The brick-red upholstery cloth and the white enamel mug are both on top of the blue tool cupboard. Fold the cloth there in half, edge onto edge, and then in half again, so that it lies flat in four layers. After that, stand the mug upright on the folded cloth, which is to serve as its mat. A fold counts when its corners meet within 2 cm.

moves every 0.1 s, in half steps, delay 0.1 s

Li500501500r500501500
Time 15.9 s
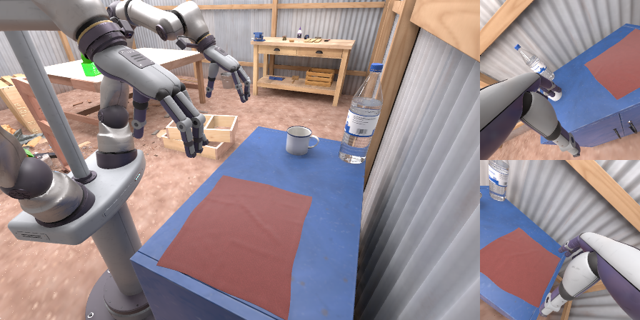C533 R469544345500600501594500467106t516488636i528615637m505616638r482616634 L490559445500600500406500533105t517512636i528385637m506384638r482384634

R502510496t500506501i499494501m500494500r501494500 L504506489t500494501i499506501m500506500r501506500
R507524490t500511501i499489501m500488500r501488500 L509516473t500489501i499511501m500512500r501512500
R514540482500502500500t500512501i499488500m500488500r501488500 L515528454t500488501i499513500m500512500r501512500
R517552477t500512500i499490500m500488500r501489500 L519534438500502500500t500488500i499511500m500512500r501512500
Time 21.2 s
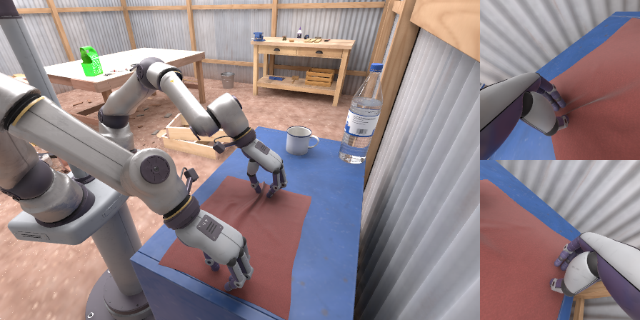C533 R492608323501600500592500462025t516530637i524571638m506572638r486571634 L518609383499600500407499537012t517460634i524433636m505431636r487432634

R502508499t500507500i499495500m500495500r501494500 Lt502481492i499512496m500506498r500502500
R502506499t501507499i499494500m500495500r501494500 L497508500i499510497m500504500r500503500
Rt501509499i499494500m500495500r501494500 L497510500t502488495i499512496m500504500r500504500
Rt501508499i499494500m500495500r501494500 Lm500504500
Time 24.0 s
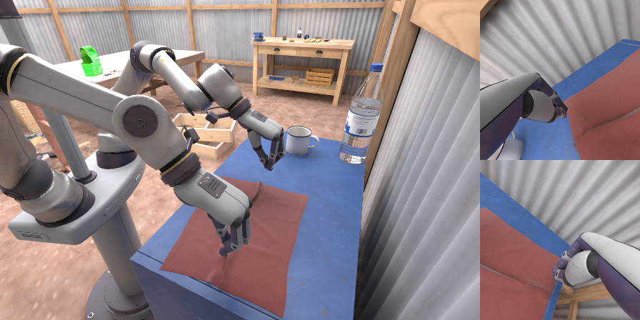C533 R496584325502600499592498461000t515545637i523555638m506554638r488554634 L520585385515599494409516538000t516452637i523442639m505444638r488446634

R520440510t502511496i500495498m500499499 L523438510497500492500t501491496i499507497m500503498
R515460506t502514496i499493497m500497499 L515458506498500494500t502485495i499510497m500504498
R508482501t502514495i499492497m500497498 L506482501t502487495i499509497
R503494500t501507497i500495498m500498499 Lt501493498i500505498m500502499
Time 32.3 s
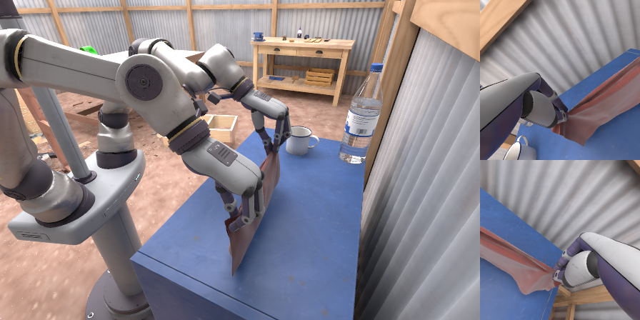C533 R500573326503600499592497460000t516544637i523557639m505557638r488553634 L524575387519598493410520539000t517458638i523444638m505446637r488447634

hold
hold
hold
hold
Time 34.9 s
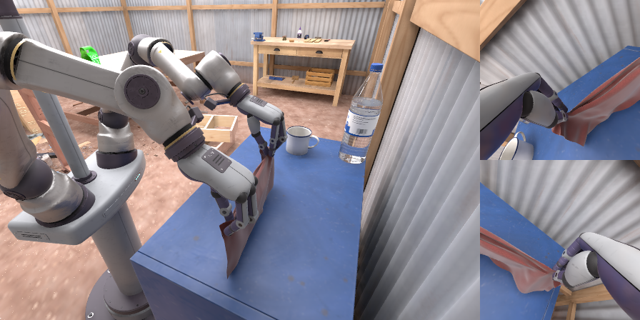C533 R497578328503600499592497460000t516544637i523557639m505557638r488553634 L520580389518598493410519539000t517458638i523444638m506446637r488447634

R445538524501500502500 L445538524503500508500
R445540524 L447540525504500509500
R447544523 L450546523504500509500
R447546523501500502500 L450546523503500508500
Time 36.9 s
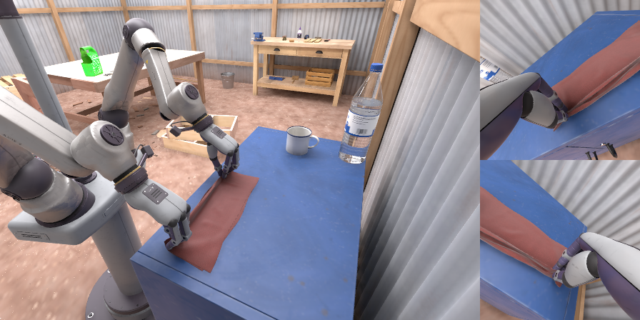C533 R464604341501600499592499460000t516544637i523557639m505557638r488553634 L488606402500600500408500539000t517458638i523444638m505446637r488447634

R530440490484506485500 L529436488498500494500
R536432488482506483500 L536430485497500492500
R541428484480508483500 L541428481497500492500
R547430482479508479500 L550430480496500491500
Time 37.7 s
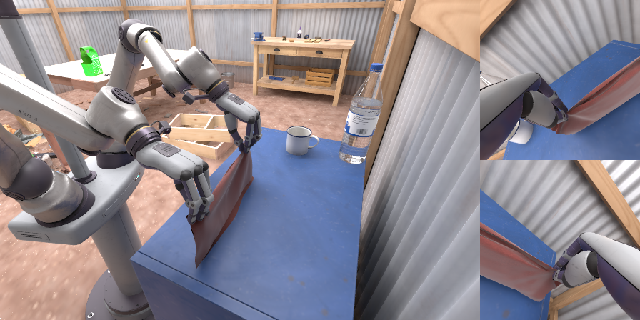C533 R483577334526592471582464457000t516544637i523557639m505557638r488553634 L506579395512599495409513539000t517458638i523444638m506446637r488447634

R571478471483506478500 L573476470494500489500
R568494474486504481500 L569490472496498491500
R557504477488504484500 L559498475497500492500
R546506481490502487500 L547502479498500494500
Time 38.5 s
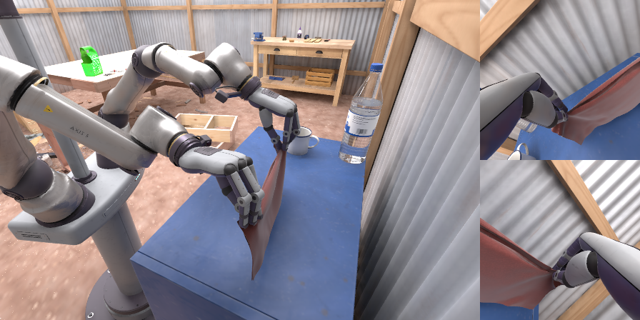C533 R506572325542578454569439460000t516544637i523557639m505557638r488553634 L529573386522597490411524538000t517458638i523444638m505446637r488447634

R500500500 L500500500
hold
hold
hold
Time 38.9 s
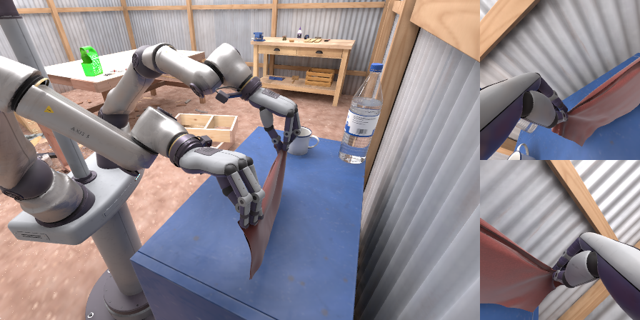C533 R506572325543578453569439461000t516544637i523557639m506557638r488553634 L530573386522597490411524538000t517458638i523444638m505446637r488447634

hold
hold
hold
hold
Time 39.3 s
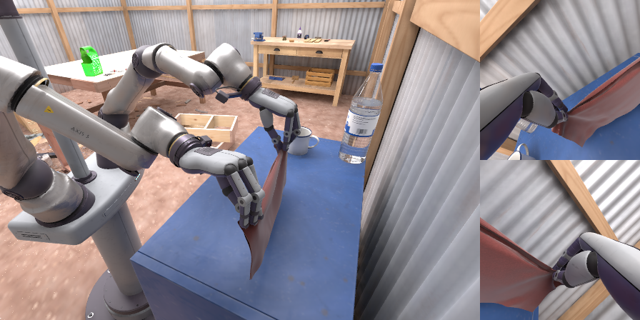C533 R506572325543578453569439461000t516544637i523557639m506557638r488553634 L529573386522597490411524538000t517458638i523444638m506446637r488447634

hold
hold
hold
hold
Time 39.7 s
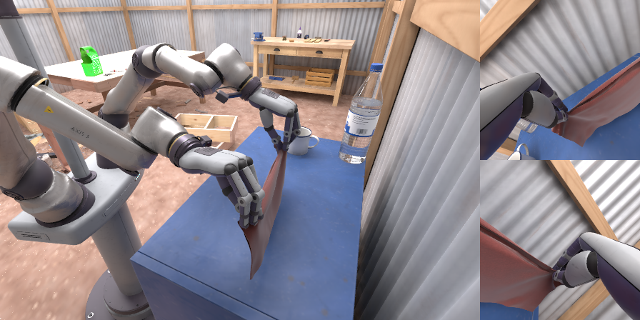C533 R506572325543578453569439461000t516544637i523557639m505557638r488553634 L529573386522597490411524538000t517458638i523444638m506446637r488447634

hold
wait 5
R494514502 L494514502
R485530506499500498500 L486528505
R471538512 L474538512501500502500
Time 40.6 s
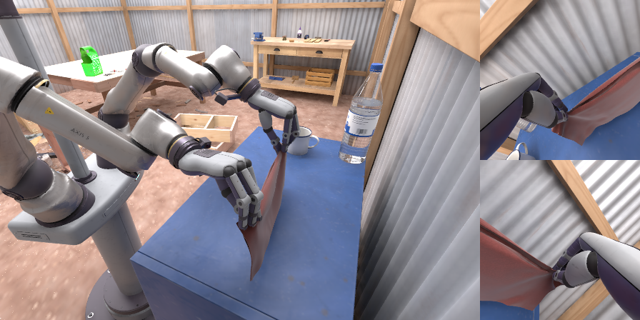C533 R505574325543577453568438461000t516544637i523557639m506557638r488553634 L529575386522597491411524538000t517458638i523444638m505446637r488447634

R459542516499500498500 L462540516
R450542520 L451542522501500504500
R447540523501500502500 L445542524503500508500
R444542522505500506500 L444542525504500509500
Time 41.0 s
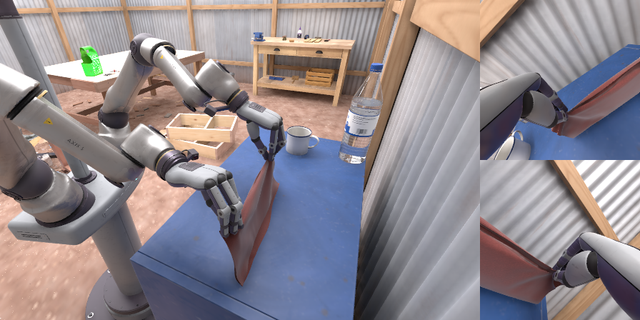C533 R495583329544577453568437461000t516544637i523557639m505557638r488553634 L520584390520598492410522538000t517458638i523444638m505446637r488447634

R446546521506500511500 L445544524503500510500
R446546521508500514500 L448548524503500510500
R447544520513498518500 L449548521506500511500
R450544520517496522500 L449548521506500511500
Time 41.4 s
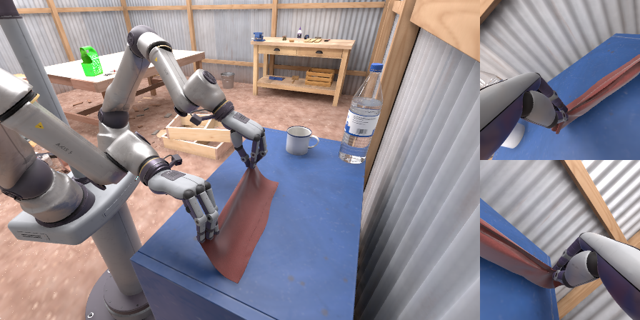C533 R483593334538582457573445459000t516544637i523557639m506557638r488553634 L508594394513599494409514539000t517458638i523444638m506446637r488447634

R452544519518494524500 L449546521504500512500
R456538515517494522500 L456540521503500510500
R462532513514496519500 L462536516503500508500
R471526512512496516500 L470530513503500508500
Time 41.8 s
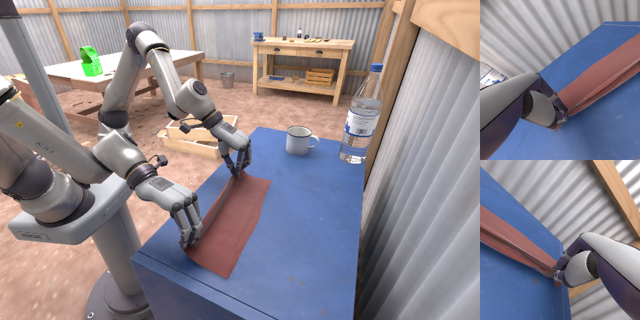C533 R473602338525592469582463456000t516544637i523558639m506557638r488553634 L497603399506600497408507539000t517458638i523444638m506446637r488447634

R478520507508498511500 L477522510
R488510504505500506500 L488510507
L495504504501500502500
R500500500
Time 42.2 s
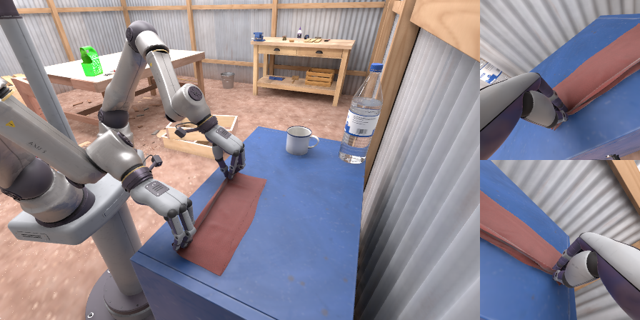C533 R469605340519595474585471455000t516544637i523558639m505557638r488553634 L492607401504600498408504539000t517458638i523444638m505446637r488447634

hold
Rt505534483 Lt504464483i498522490m500509495
Rt503523489i499487494m500495496r500505500 Lt503475489i499511495m500502497r500495500
Rt501502497i500504499m500508499r499511500 Lt501498497i500496499m500489500r499489500
Rt500486500i501513500m500511499r498520500 Lt500513499i501485500m500482501r498480500
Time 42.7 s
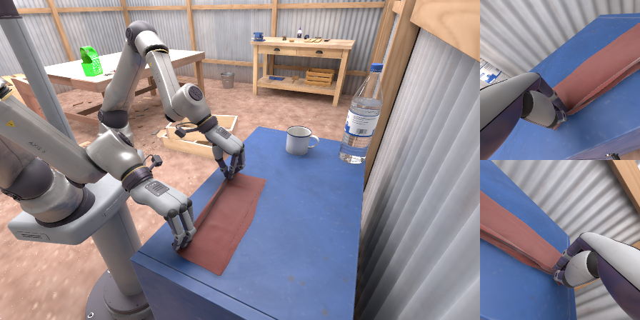C533 R469605340519595474585471455000t516544637i523558639m505557638r488554634 L492607401503600499408503539000t517457637i523443639m506445637r488446634

Rt500483500i502517499m500517500r499514500 Lt500517500i502483499m500485500
Rt500483501i501514499r499509499 Lm500489500r499489500
Rt500493500i501506499m500506500r500505500 Lt500506500m500495500
Rt500499500i500501500 Lt500501500i500499500m500498501
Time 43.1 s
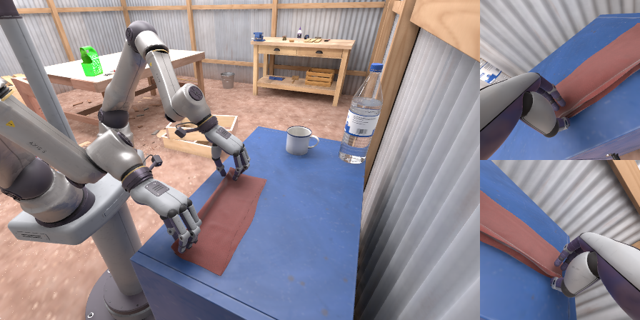C533 R469605340519595474585471455028t516529636i525574638m506574638r486572634 L492607401503600499408503539028t517471637i524426638m506427637r486426634

R500498500 L500498500
R500484500500500507500 L500484500
R500464500499502516500i500499500 L500468500
R498442497497504522500 L502452503
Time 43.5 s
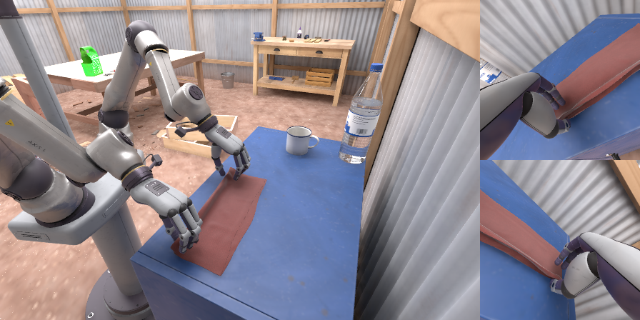C533 R468604340517595475585473455031t516528636i525575638m505575637r486575634 L493606401503600499408503539030t517472637i525425638m505425638r486425634

R495432494497502525500 L504442509
R494444495500488523500 L511440524499498498500
R492462493502476519500 L516444538499494496500
R492472489501470514500 L522452549499494496500
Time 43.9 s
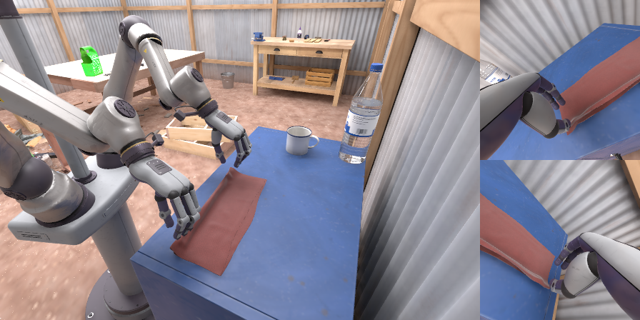C533 R467592339502596474590487458030t516528636i525574638m505575637r486575634 L494594403504600498408504538030t517472637i525425638m505425638r486425634

R492472486501468512500 L525454553499494496500
R491472484504466512500 L528458557499494496500
R490472483504466512500 L527458555499494496500
R490470483501468512500 L527458555498494494500
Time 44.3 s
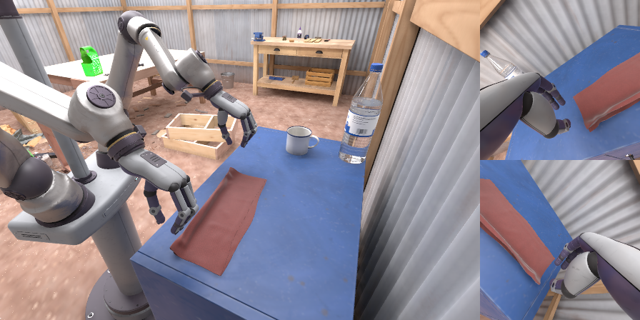C533 R465586336498597476598497480030t516528636i525574638m505575637r486575634 L499584414507600497406508534030t517472637i525425638m506425638r486425634

R490470483501468512500 L527458555498494494500
R491472484502468513500 L527458555499494496500
R491472484502468513500 L527458555499494496500
R491470484502466513500 L525458556501494494500
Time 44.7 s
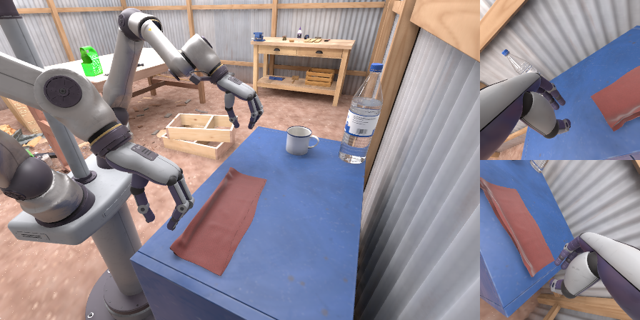C533 R463579333496597477600505504030t516528636i525574638m506575637r486575634 L505575426511599496405512530030t517472637i525425638m506425638r486425634

R491472484502466513500 L524460555499492496500
R492476489504470512500 L523462547499494496500
R493480490503474510500 L520468540499496496500
R494484489502480509500 L514476532499496496500
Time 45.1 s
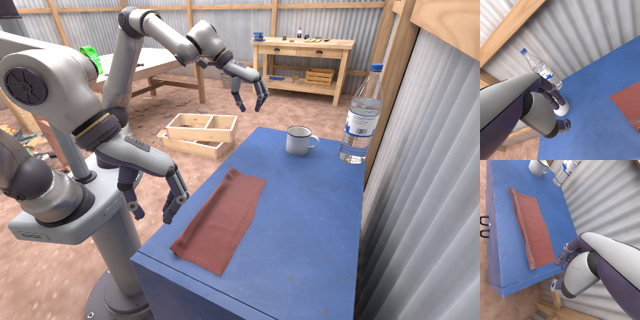C533 R461573330493597478595513528030t516528636i525574638m505575637r486575634 L510566438515599496404515525030t517472637i525425638m505425638r486425634

R495488494502486506500 L511482524
R498494497 L507492512
R499498498
R500500497498500501500
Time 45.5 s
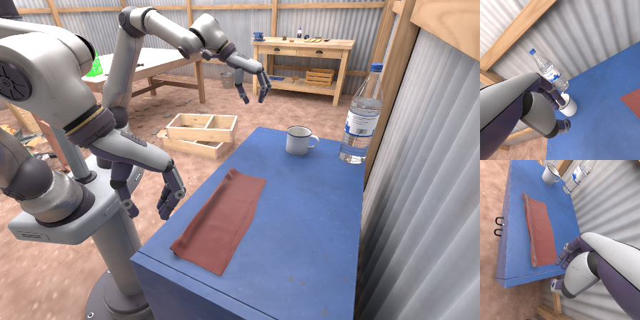C533 R460571329492597478591516538030t516528636i525574638m506575637r486575634 L513562443517599496404517523030t517472637i525425638m506425638r486425634

L500500500
R500500500
R501500502
R511504512503494500500
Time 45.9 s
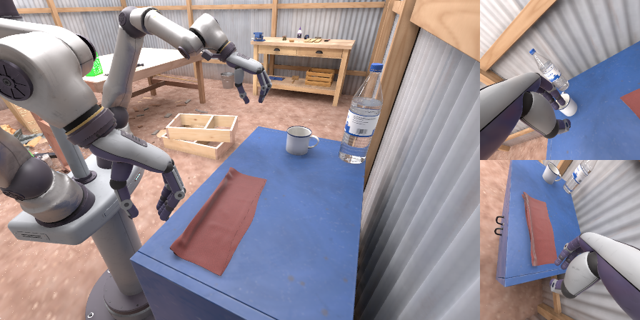C533 R460571328491597477591517538030t516528636i525574638m506575637r486575634 L513562443517599496404517523030t517472637i525425638m506425638r486425634

R524508522506486501500
R536514531507478500500
R542518539507474500500
R549520545510472500500
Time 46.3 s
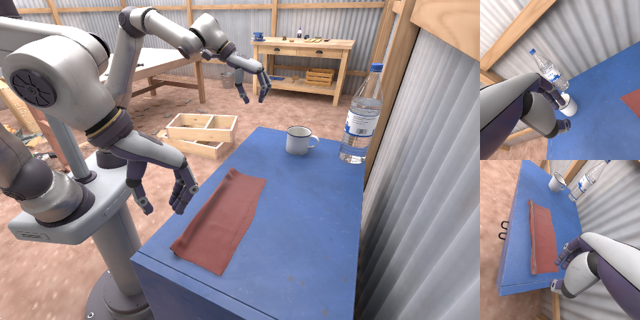C533 R466573334494598480585516550030t516528636i525574638m505575637r486575634 L513562443517599496404517523030t517472637i525425638m505425638r486425634

R553520547510470500500
R555522549510468500500
R555522549511468502500
R552522546511468502500
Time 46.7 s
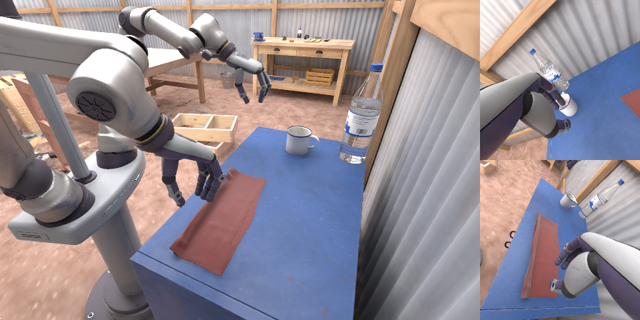C533 R477577345497599486571512569030t516528636i525574638m506575637r486575634 L513562443517599496404517523030t517472637i525425638m505425638r486425634

R547524542510468500500
R540530540510470500500
R535540539510470500500
R525550533512468499500
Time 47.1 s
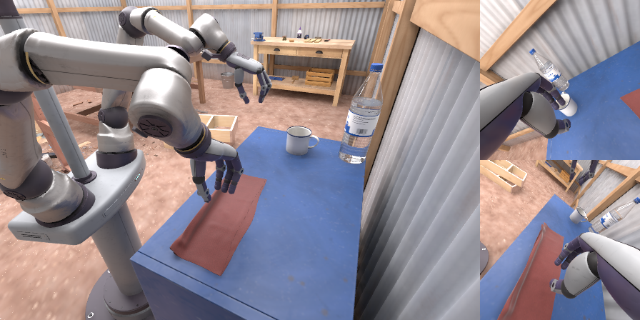C533 R487583354499600493553506585030t516528636i525574638m505575637r486575634 L513562443517599496404517523030t517472637i525425638m506425638r486425634

R515558526510470500500
R507562522507480500500
R506560521
R504552515501498502500
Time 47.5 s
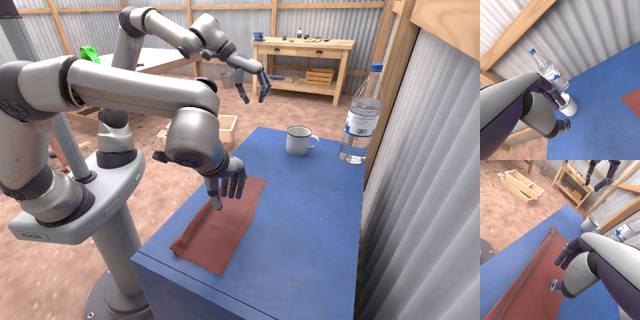C533 R490596360500600499537501593030t516528636i525574638m506575637r486575634 L513562443517599496404517523030t517472637i525425638m505425638r486425634

R503540510
R502522506
R501506502
hold
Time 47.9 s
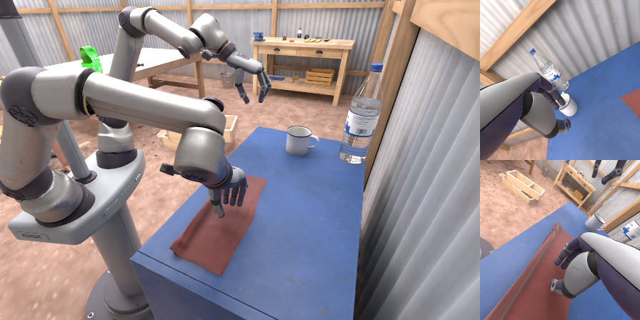C533 R491603362499600499536501593030t516528636i525574638m506575637r486575634 L513562443517599496404517523030t517472637i525425638m506425638r486425634

hold
R501502502
R502514513
R504524525502500499500
R504524522
R504518515
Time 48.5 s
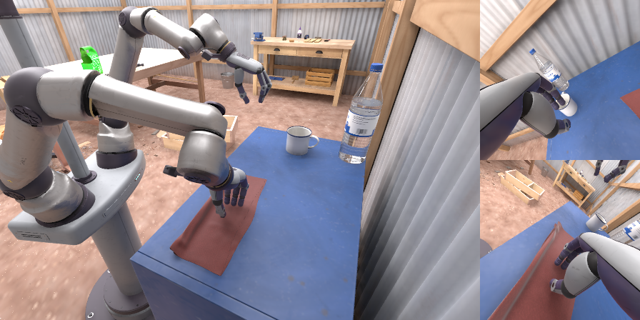C533 R491606366500600500536500593030t516528636i525574638m505575637r486575634 L513562443517599496404517523030t517472637i525425638m506425638r486425634

R503512510
R502508506
R501508504t500502500r500495500
Rt501506499i500498500m500499500
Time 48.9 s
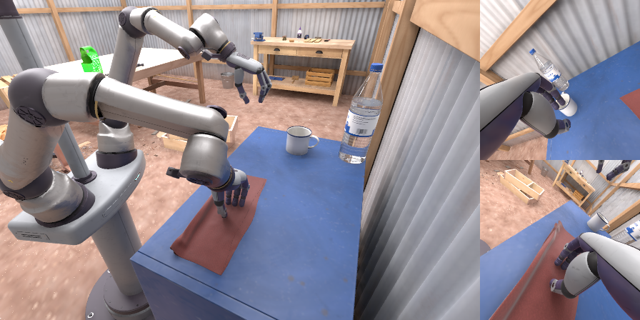C533 R492608367500600500536500593029t516528636i525574637m506574637r486575634 L513562443517599496404517523030t517472637i525425638m506425638r486425634

Rt501509498i500497499
Rm500499500
Rt500503500i500498500r500499500
Rt500499501i500500501
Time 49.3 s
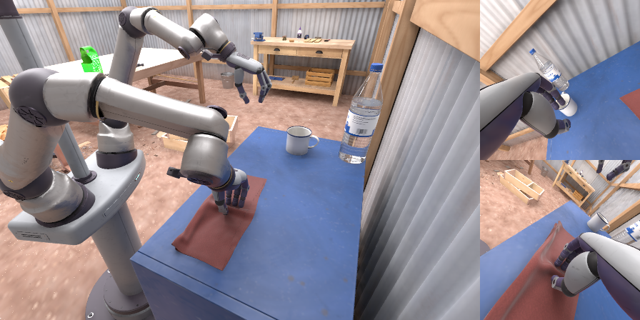C533 R492608368500600500536500593019t517536635i524571636m506572636r486571634 L513562443517599496404517523030t517472637i525425638m506425638r486425634

Rr500499500
Rt500497501m500500501r500498500
hold
R499508498500500500500
Rr500499500
Rt500497501
hold
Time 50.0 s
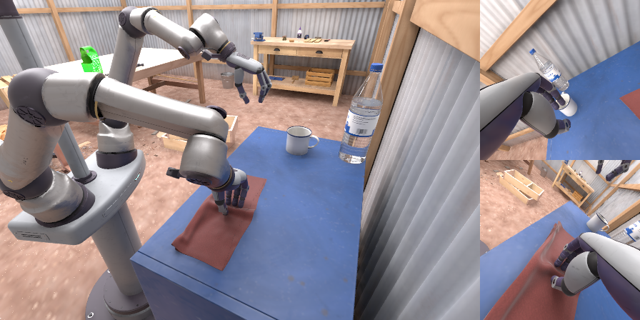C533 R492608368501600500537499593021t517534636i524571638m506572637r487568634 L513562443517599496404517523030t517472637i525425638m505425638r486425634

Ri500501501
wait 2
Rt500501500i500499500m500499500r500499500
Rt501511497i499493498m500496499
Rt502522493i499487496m500492498
Rt503529488i499483494m500490497r500499500
Ri499487495m500492498r500498500
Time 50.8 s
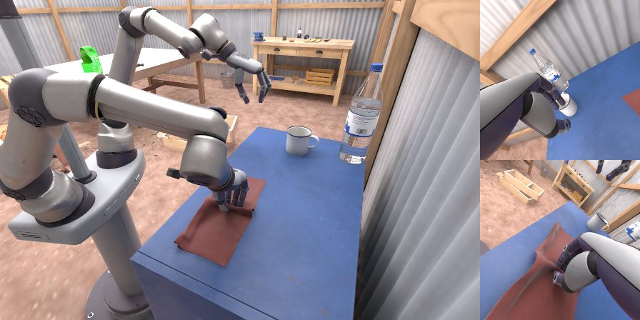C533 R492608368501600501536499593001t518547633i524563636m505566635r487567634 L513562443517599496404517523030t517472637i525425638m505425638r486425634

Ri499488495r500497500
Rt502518492i499487495m500494498
Rt502519492i499486495m500493498r500498500
Rt502519491i499485495r500498500
Rt502520491m500493498r500498500
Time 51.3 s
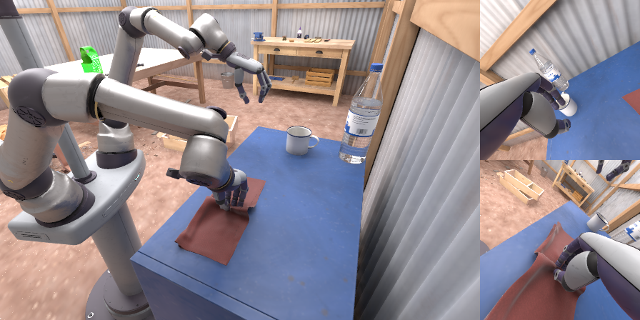C533 R492608368501600501536499593000t518548633i524564637m505564636r487563634 L513562443517599496404517523030t517472637i525425638m506425638r486425634

R500504500i499484494m500492497r500498500
R500492500495500504500t502521490i499483494r500498500
R498476501486500505500t502522490m500491497r500498500
R500458503480500507500i499482493
R500444503476500508500r500498500
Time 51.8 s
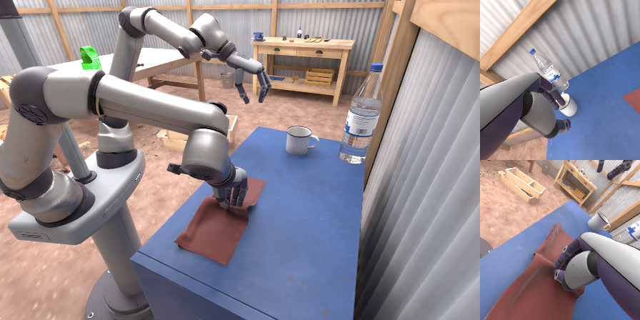C533 R492606368499600496536504593000t518548633i524563638m505563637r487561634 L513562443517599496404517523030t517472637i525425638m506425638r486425634

R500434503473500511500t502523489i498481492m500491496
R498428504470500510500m500491496
R498426504476500508500r500499500
R495424504486500505500t502523489m500492496
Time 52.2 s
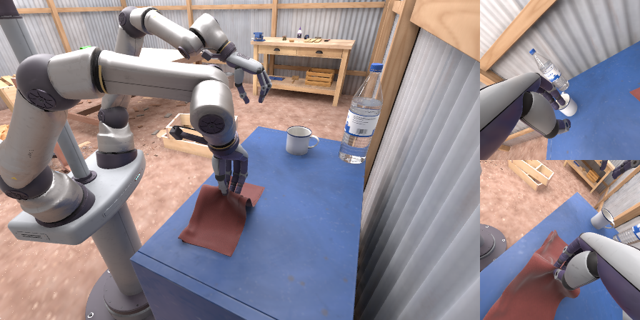C533 R491592367492597477535524590000t518549634i524563638m505561637r488559634 L513562443517599496404517523030t517472637i525425638m505425638r486425634

R496422501492500503500i498480492r500499500
R496424501496500501500
R497432502496500501500m500491496
R497444502t503524488r500499500
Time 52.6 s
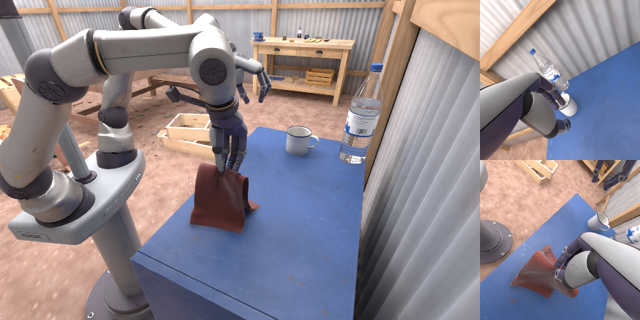C533 R490575368490595470535532588000t518549634i523563638m505561637r488558634 L513562443517599496404517523030t517472637i525425638m505425638r486425634

R497456502
R497466500498498501500
R500482500i498479491
R500496500
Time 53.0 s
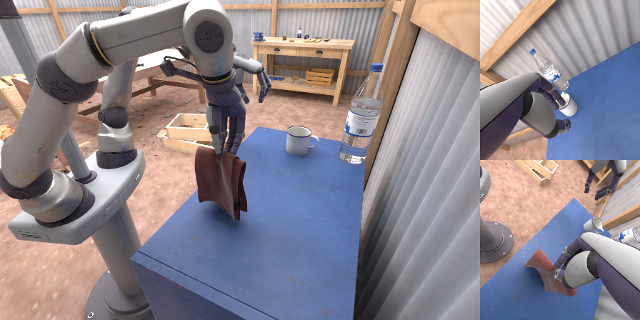C533 R489565368490594468534533588000t518549634i523563638m506561637r488557634 L513562443517599496404517523030t517472637i525425638m506425638r486425634

hold
Rm500491496
hold
hold
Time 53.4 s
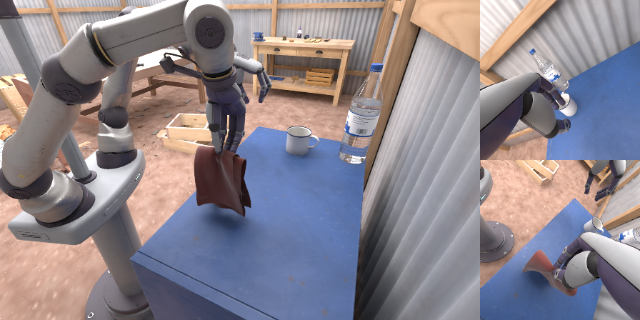C533 R489564368490594468534534588000t518549634i523563638m506560637r488557634 L513562443517599496404517523030t517472637i525425638m505425638r486425634

Rr500499500
hold
hold
hold
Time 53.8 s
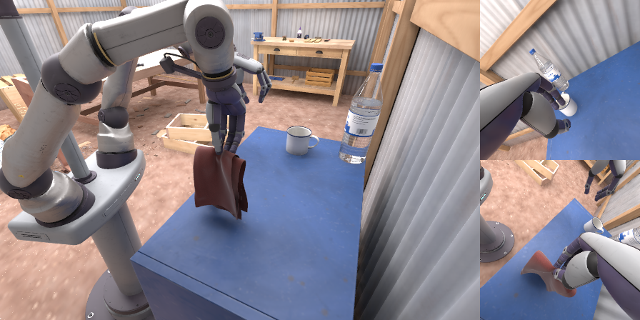C533 R489564368490594468534534588000t518549634i523563638m506560637r488556634 L513562443517599496404517523030t517472637i525425638m505425638r486425634

hold
hold
hold
hold
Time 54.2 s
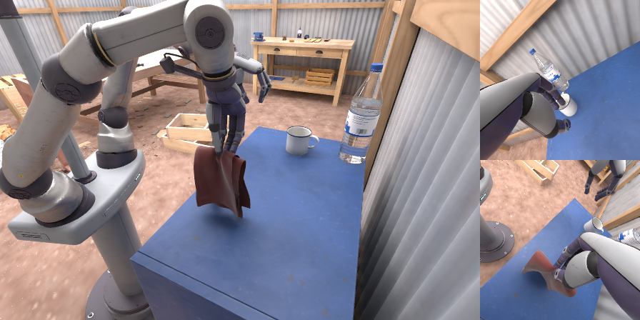C533 R489564368490594468534534588000t518549634i523563638m506560637r488556634 L513562443517599496404517523030t517472637i525425638m506425638r486425634

hold
hold
hold
hold
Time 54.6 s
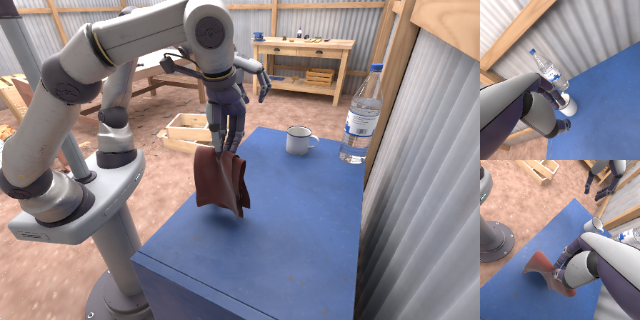C533 R489564368490594468534534588000t518549634i523563638m505560637r488556634 L513562443517599496404517523030t517472637i525425638m506425638r486425634

hold
hold
hold
hold
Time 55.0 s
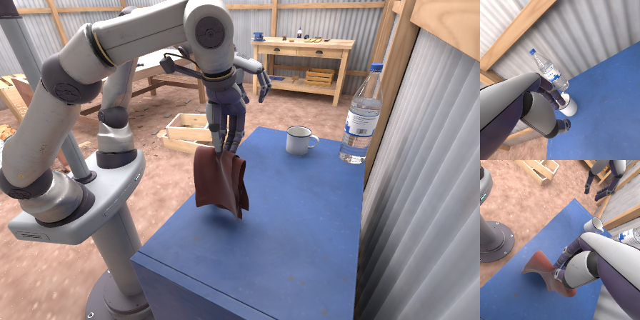C533 R489564368490594468534534588000t518549634i523563638m506560637r488556634 L513562443517599496404517523030t517472637i525425638m505425638r486425634

hold
hold
hold
hold
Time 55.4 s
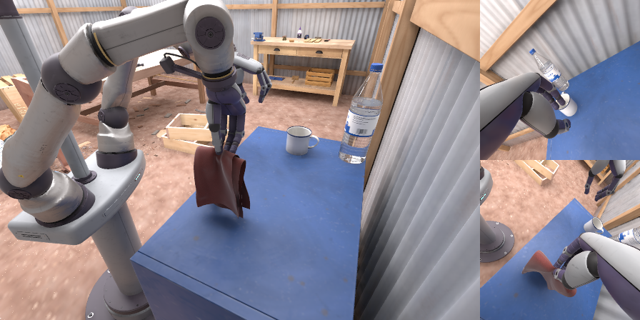C533 R489564368490594468534534588000t518549634i523563638m506560637r488556634 L513562443517599496404517523030t517472637i525425638m505425638r486425634

hold
hold
hold
hold
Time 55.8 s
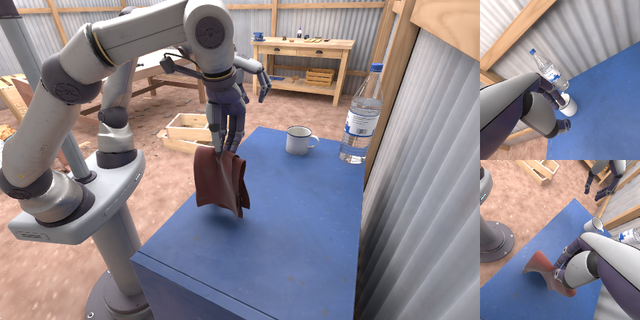C533 R489564368490594468534534588000t518549634i523563638m505560637r488556634 L513562443517599496404517523030t517472637i525425638m506425638r486425634

hold
R506506515497502502500
R513514530494504505500
R517528542492502506500
R517538545494500505500
